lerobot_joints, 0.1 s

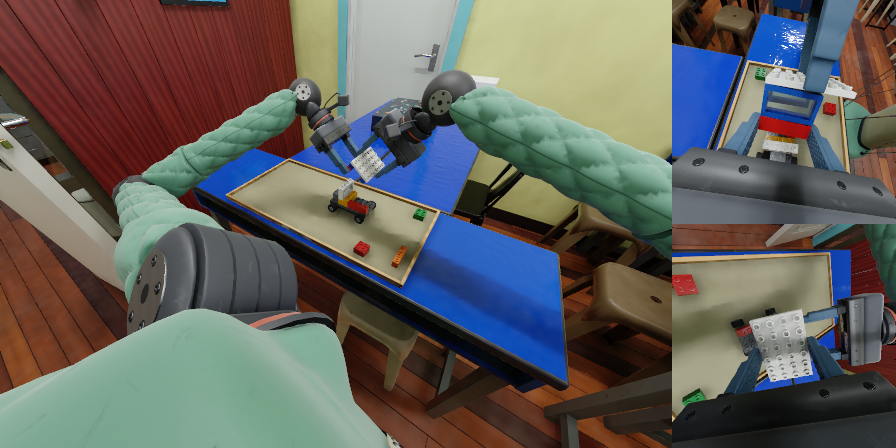R joints 88 -5 -76 100 94 -64 -97, 476 448 948, -23 60 -77, -28 71 64, 63. L joints 135 112 -115 127 121 -82 130, 471 517 916, 27 -67 -69, -94 -33 -5, 63. Torso joints 453. Camera 106 76 1218, 42 60 -68, 82 -58 0
{"right_j1.pos": 87.8, "right_j2.pos": -4.8, "right_j3.pos": -76.2, "right_j4.pos": 100.3, "right_j5.pos": 94.5, "right_j6.pos": -64.1, "right_j7.pos": -96.9, "right_grip.pos": 57, "left_j1.pos": 135.4, "left_j2.pos": 111.9, "left_j3.pos": -115.2, "left_j4.pos": 126.8, "left_j5.pos": 121.4, "left_j6.pos": -81.5, "left_j7.pos": 130.5, "left_grip.pos": 57, "t1.pos": 453.3}

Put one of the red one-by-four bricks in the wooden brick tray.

{"right_j1.pos": 87.7, "right_j2.pos": -4.9, "right_j3.pos": -76.1, "right_j4.pos": 100.1, "right_j5.pos": 94.8, "right_j6.pos": -64.2, "right_j7.pos": -97.2, "right_grip.pos": 48, "left_j1.pos": 134.3, "left_j2.pos": 110.1, "left_j3.pos": -113.7, "left_j4.pos": 127.3, "left_j5.pos": 118.7, "left_j6.pos": -83.7, "left_j7.pos": 132.2, "left_grip.pos": 51, "t1.pos": 453.2}
